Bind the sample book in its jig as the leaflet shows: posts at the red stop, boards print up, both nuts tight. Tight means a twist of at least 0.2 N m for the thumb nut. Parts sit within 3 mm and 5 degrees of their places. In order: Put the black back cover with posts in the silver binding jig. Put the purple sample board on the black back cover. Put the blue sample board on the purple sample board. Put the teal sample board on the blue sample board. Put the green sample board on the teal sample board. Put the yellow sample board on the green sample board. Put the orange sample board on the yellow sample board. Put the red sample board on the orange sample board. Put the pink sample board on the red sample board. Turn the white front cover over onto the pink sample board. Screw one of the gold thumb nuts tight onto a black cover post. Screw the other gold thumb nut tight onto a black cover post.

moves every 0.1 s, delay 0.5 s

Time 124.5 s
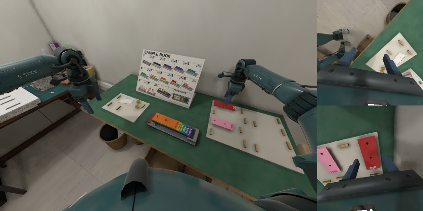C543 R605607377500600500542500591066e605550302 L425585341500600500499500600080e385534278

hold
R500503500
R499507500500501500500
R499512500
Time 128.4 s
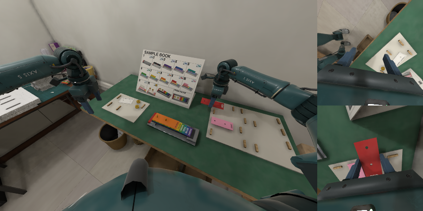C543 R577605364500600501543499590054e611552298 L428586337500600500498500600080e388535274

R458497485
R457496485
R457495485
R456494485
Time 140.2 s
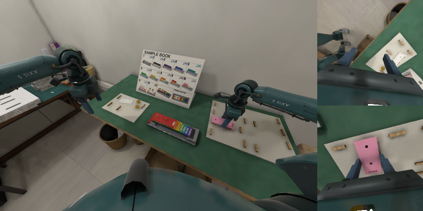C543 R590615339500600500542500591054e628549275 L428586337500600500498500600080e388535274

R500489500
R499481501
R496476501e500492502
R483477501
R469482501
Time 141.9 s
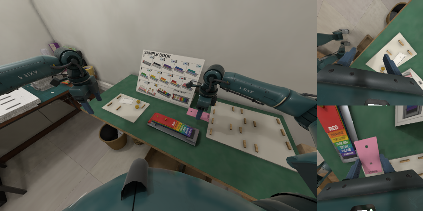C543 R551601340500600500543500590054e613553295 L428587337500600500498500600080e388535274

R460498500
R463499501500501500500
R471502500
R480505500
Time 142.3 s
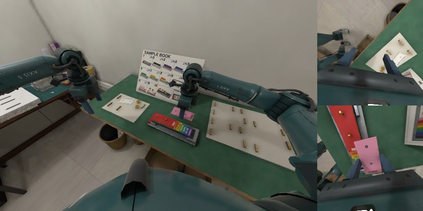C543 R531600339499600500544500590054e600556306 L428587337500600500498500600080e388535274

R489507501
R494510501
R498511501
R500510500
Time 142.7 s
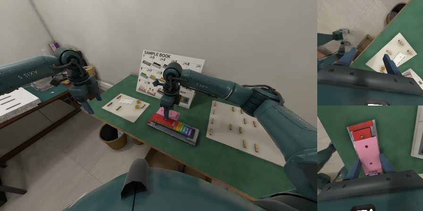C543 R513599339500600500545500589054e584557313 L428587337500600500498500600080e388535274

R501508500
R501506500
R501504500
R501503499
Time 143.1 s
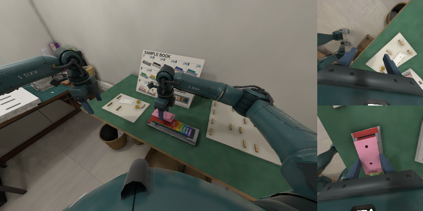C543 R509602339500600500545500589054e579559315 L428587337500600500498500600080e388535274

hold
hold
R500500500
hold
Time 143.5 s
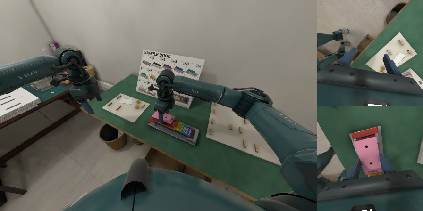C543 R509606339500600500545500589054e579560314 L428587337500600500498500600080e388535274

hold
R499500500
R499500501
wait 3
R499500500
R499502500
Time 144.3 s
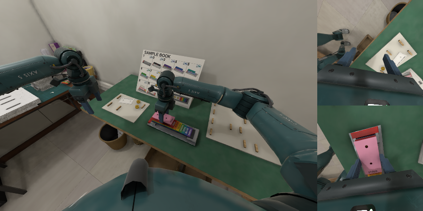C543 R509607339499600500545500589054e579561314 L428587337500600500498500600080e388535274

R500503501
R500504500
R500503500
R500502500
hold
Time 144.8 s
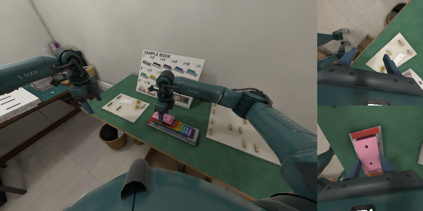C543 R509607339499600500545500589054e579561314 L428587337500600500498500600080e388535274

hold
hold
hold
R501500499
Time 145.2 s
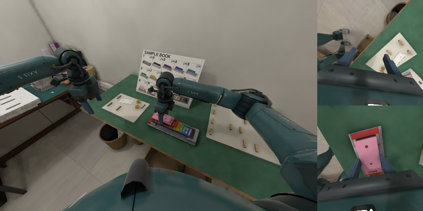C543 R509608339499600500545500589054e579561314 L428587337500600500498500600080e388535274

R501501499
R500502500
R500503501
R499503500
R499503500
R499503500
hold
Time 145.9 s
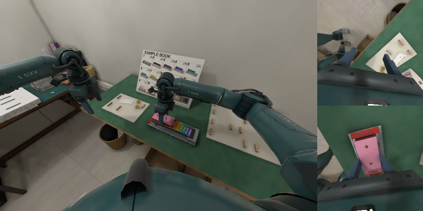C543 R509609339499600500545500589054e579561314 L428587337500600500498500600080e388535274

hold
hold
R500500500500500500514
R500500500500500500512
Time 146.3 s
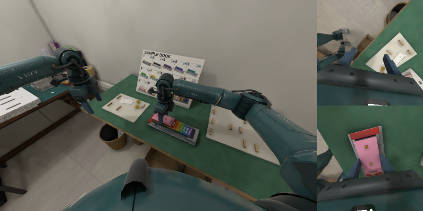C543 R509610339500600500545500589054e579562314 L428587337500600500498500600080e388535274

hold
hold
hold
hold
R500496500
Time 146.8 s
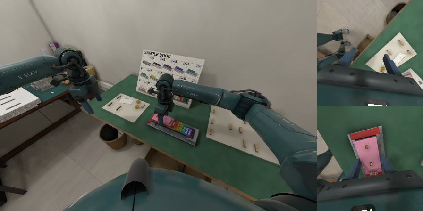C543 R509610339500600500545500589060e579562314 L428587337500600500498500600080e388535274

R500491500
R500483500
R502477499
R507472496
R514470492e514482500
R525476485e527477495
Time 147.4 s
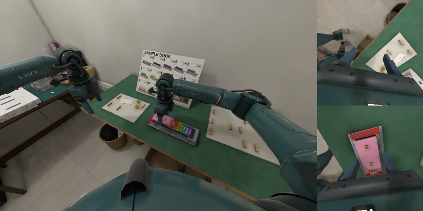C543 R509609339499600500545500589066e579562314 L428587337500600500498500600080e388535274

R534486478
R539491475
R539493475
R537493476
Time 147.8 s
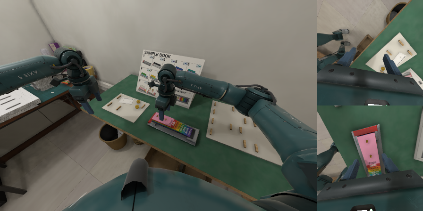C543 R510600338499600500545500589066e580558314 L428587337500600500498500600080e388535274

R536493475
R535494477
R535495479
R530496482
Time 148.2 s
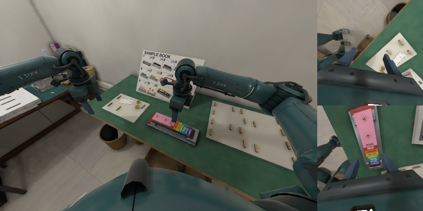C543 R524593330499600501545500589066e595551310 L428587337500600500498500600080e388535274

R524497485
R518498489
R512499492
R508499495
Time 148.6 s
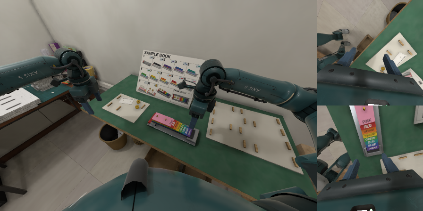C543 R542589319499600501545500589066e611549299 L428587337500600500498500600080e388535274

R505500497
hold
hold
R500500500
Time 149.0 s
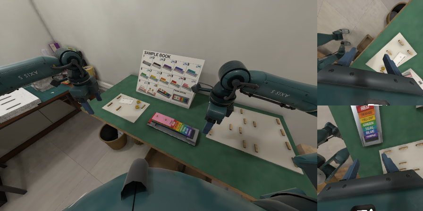C543 R552588313499600500545500589066e621547288 L428587337500600500498500600080e388535274

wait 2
B500501496
B501504486
B502507472
B504511458
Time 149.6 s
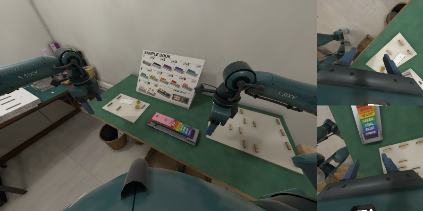C543 R554588312500600500545500589066e623546286 L428587337500600500498500600080e388535274

B505514446
B505516438
B506517431
B507517429
B506517431
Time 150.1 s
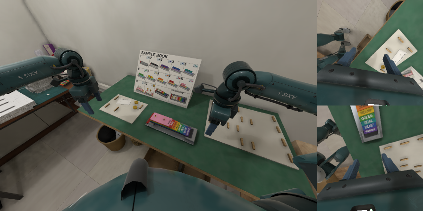C543 R554588311500600500546500589066e623546284 L429587339500600500500500600080e388535276

B506517435
B505515442
B504512452
B503508465
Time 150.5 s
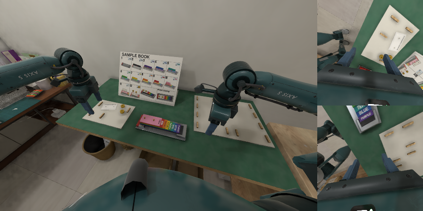C543 R558587311500600500549500587066e626545282 L433585342500600500503500600080e390534281

B502505479
hold
hold
hold
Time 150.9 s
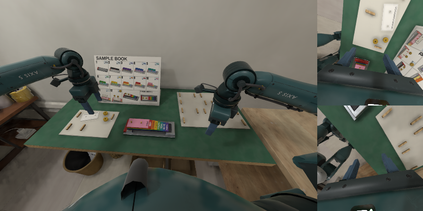C544 R554589311499600500548500588066e622547282 L429588341500600499502501600080e387536279

hold
L496502501500500500486
L491504501
L485506501500498500500
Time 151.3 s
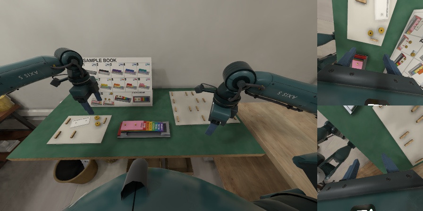C544 R553589311499600500546500589066e622547285 L427588339500600499500501600080e387536276

L479509501500497500500
L472513501500495500500
L467516502500493500500
L465517502500492500500
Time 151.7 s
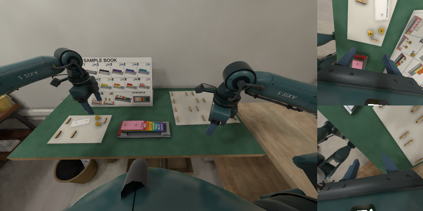C544 R553589311500600500546500589066e622547285 L427588339500600500500500600080e386536276

L464517502500491500500
L461517503500491500500
L462516503500492501500
L466516503500493501500
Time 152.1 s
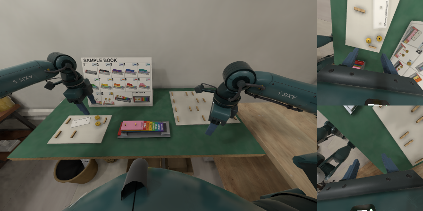C544 R553589311499600500546500589066e622547285 L418592340500600499495501600066e384538273

L473516502500494500500
L482516501500495500500
L491516501500496500500
L497514500500497501500
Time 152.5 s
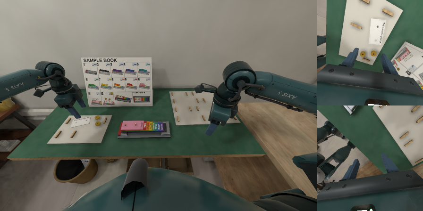C544 R553589311499600500546500589066e622547285 L404599340501600499484501599066e381541269

L499513499
L500510499
L501508500
L501506500
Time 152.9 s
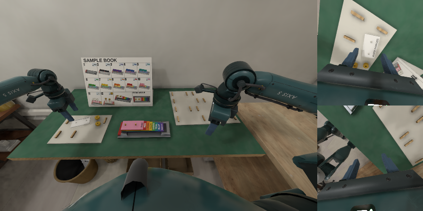C544 R553589311500600500546500589066e622547285 L390607341500600499473501596066e380544268

L501504500
L500502500
L500501499
hold
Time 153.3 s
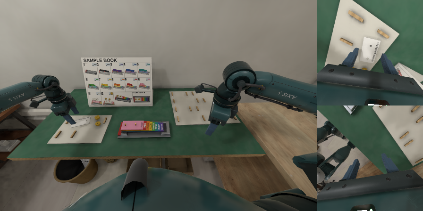C544 R553589311500600500546500589066e622547285 L389612341500600499470501595066e380546268

hold
hold
L500503500
L501506500
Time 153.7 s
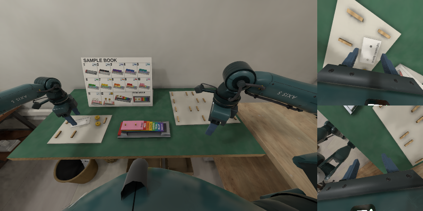C544 R553589311500600500546500589066e622547285 L389614341500600499470501595066e381547268

L501510500
L502513500
L501511500
L500507500
L500504500
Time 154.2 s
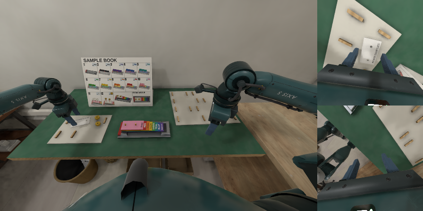C544 R553589311500600500546500589066e622547285 L389615341500600499470501595066e381547268

L500503500
L500502500
hold
hold
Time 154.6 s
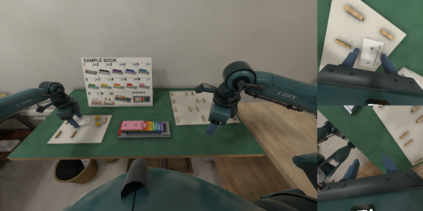C544 R553589311500600500546500589066e622547285 L390620341500600499470501595066e381549268

hold
hold
L500501501
hold
